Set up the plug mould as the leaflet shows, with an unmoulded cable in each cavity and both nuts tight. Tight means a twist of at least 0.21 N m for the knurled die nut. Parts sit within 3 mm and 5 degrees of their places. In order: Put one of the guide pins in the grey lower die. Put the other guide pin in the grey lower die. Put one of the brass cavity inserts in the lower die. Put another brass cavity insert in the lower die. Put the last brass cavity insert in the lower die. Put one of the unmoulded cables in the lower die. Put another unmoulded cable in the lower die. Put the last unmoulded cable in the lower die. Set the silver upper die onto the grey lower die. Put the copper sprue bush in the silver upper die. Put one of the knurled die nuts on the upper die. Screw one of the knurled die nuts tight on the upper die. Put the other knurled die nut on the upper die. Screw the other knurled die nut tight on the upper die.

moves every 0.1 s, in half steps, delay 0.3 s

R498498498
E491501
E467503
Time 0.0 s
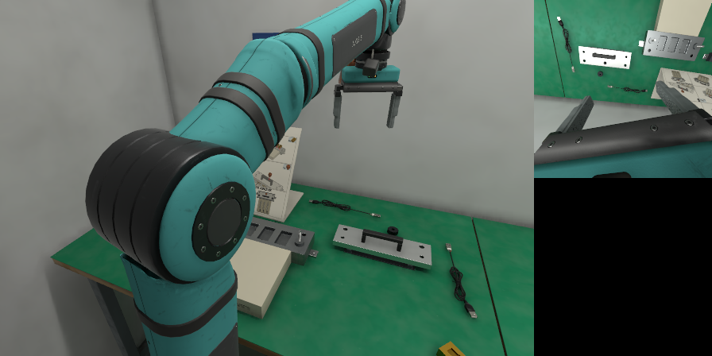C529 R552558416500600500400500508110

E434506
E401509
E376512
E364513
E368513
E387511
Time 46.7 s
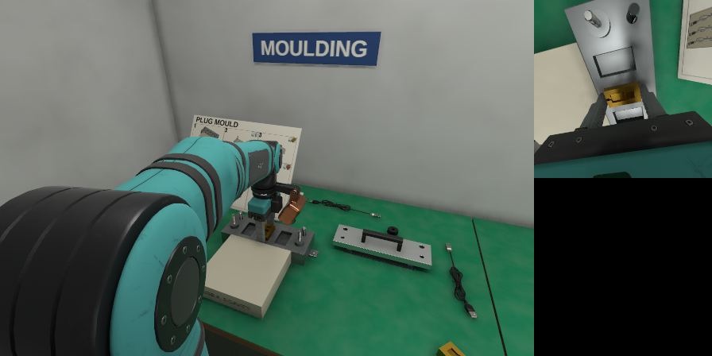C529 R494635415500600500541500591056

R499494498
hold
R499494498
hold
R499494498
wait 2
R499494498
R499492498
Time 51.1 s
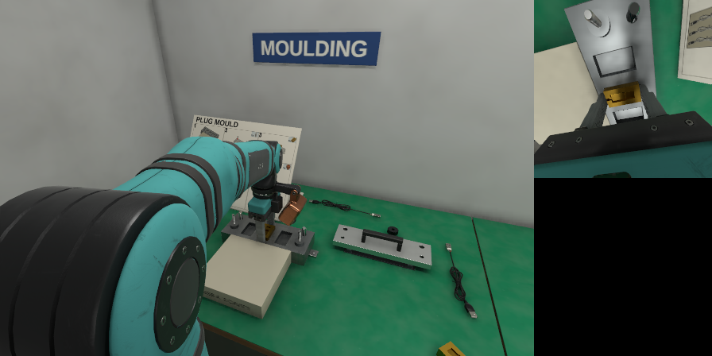C529 R494635415500600500541500591056

R499516498
R499514498
R499512498
R499506498
R499502498
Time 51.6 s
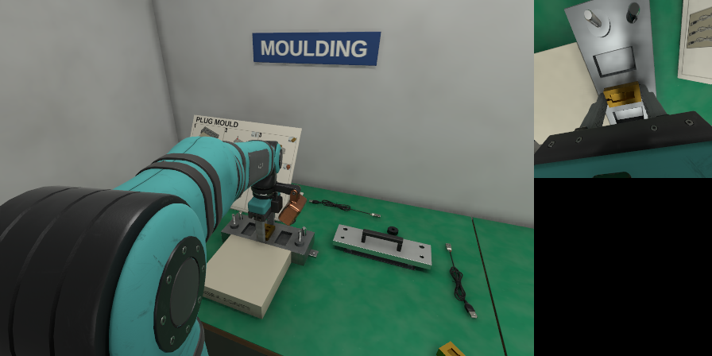C529 R494635415500600500541500591056

R499498498
hold
R499496498
hold
hold
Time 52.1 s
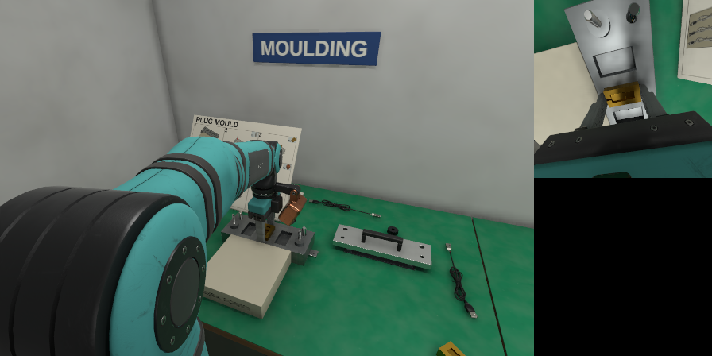C529 R494635415500600500541500591056

R499498498500500500516
hold
hold
R499500492
hold
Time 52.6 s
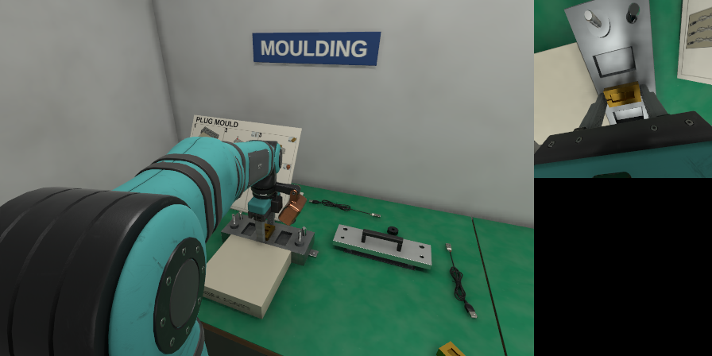C529 R494634415500600501541499591066

hold
R497494493
R497486493
R497470493
R498450490498498501500
R496424491496486502500
R498416496498474501500
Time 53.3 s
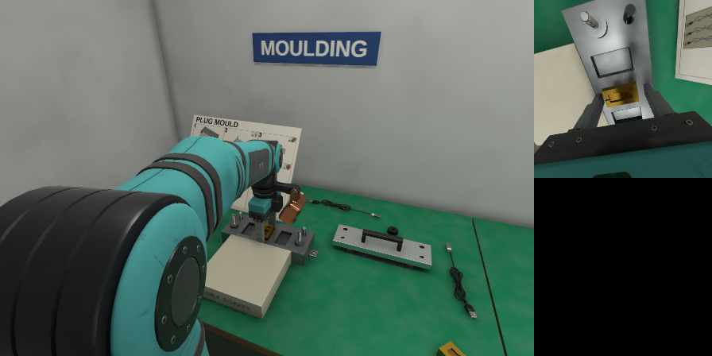C529 R494634416500600501541499591070

R494408502498462501500
R484406504500454500500
R463416510500450500500
R442434515500448500500
R423456523500448500500
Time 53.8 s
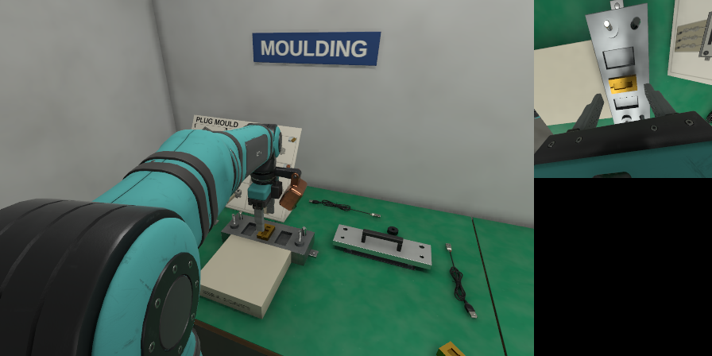C529 R494622415500600500531499595072

R412476526500448500500
R405490527500448500500
R403496528500448500500
R401498527500448502500
R402498527500448502500
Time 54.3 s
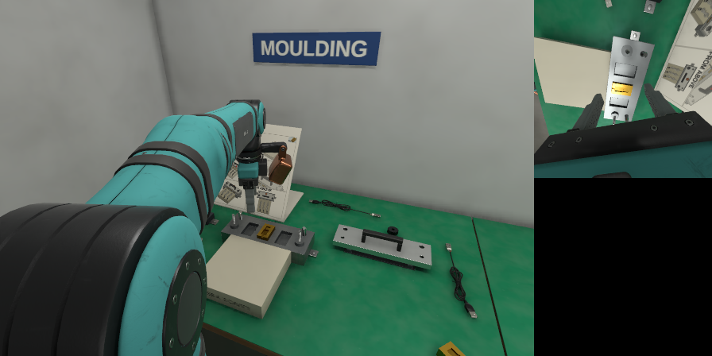C529 R481610419501600500494500600072

R401500528500446502500
R401500528499448502500
R401500528500448500500
R400500528500448500500
R402500527502448501500
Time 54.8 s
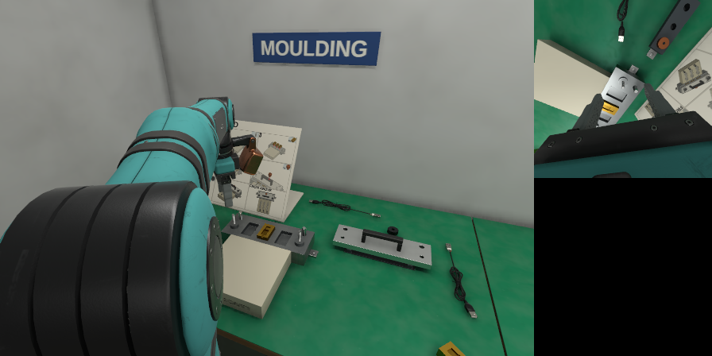C529 R464610424501600500463500593072

R403498527501448503500
R404498527500448503500
R404498527499448501500
R404498527500448500500
R404498529500448500500
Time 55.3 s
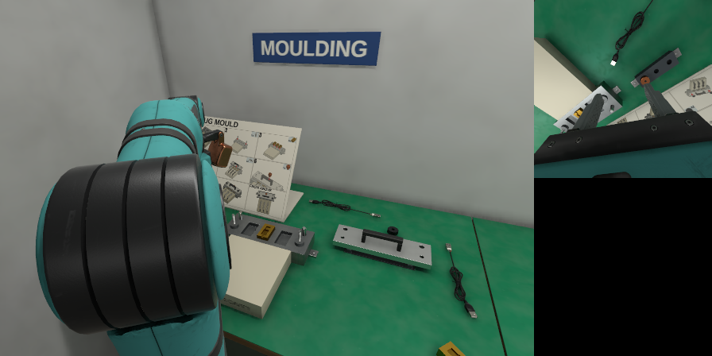C529 R445610430501600500433500575072

R404498528501448502500
R402498529501448502500
R401498528501448502500
R400498527501448502500
R402498530501448502500
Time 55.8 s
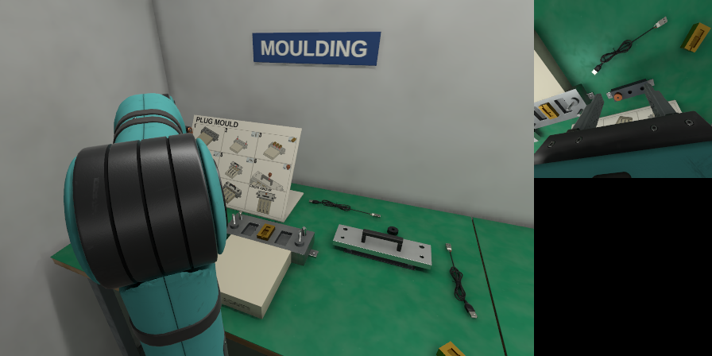C529 R425610436501600500410501544072

R404498528499448502500
R404498529500448500500
R405500526500448500500
R404498525500448500500
R406500526500448502500
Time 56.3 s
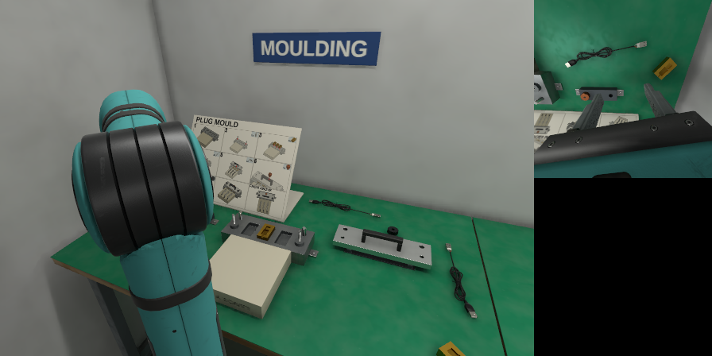C529 R406610442501600500401501510072

R412512524500448502500
R420526523500450502500
R439542516500456502500
R459548511499462502500
R480542503500472500500
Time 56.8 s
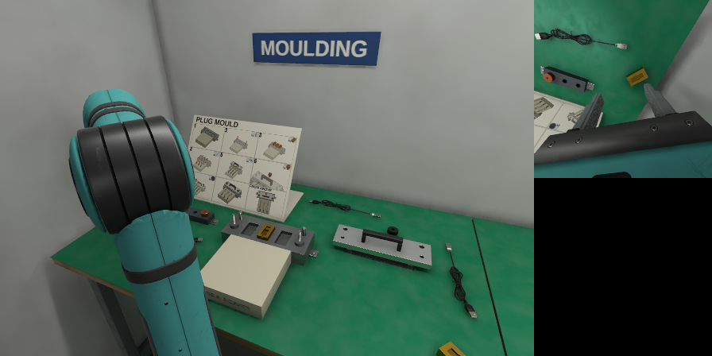C529 R389610447501600500402501479072

R491530501500480500500
R498516499
hold
R501502498
hold
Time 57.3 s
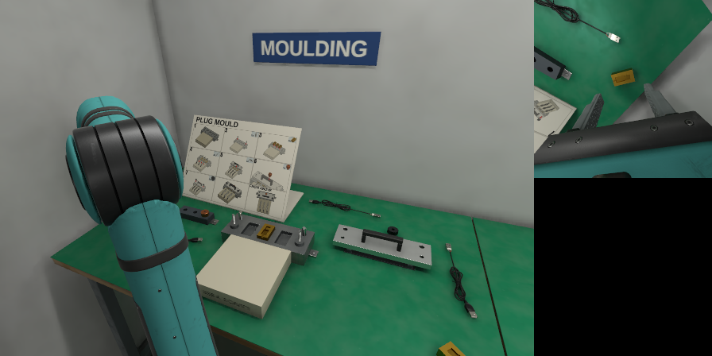C529 R381619450501600500410501456072

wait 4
R503496499
R504496497
hold
R504496497
hold
hold
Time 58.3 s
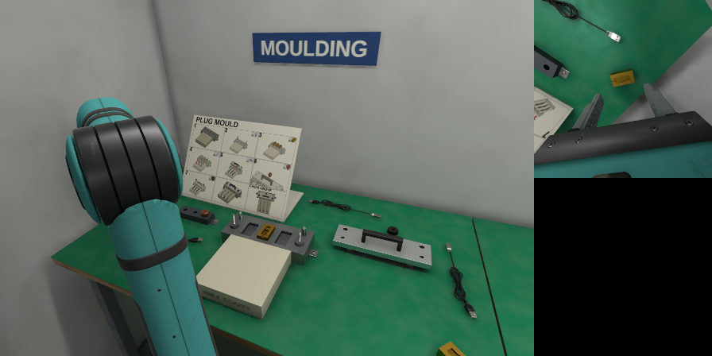C529 R381620450501600500411501454072

E497492
E489470
E477438
E464404
E454377
E449364
E450367
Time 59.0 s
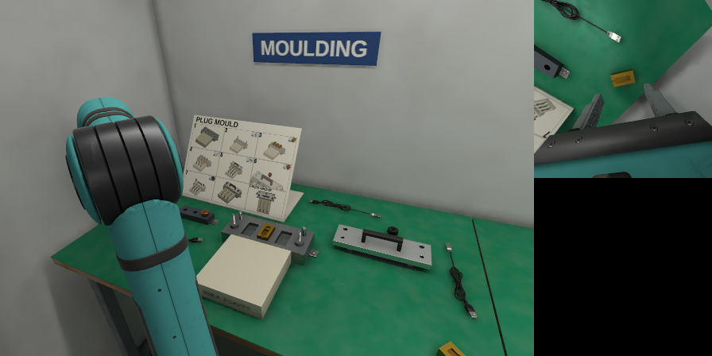C529 R381620450501600500411501454072

E456385
E468415
hold
hold
hold
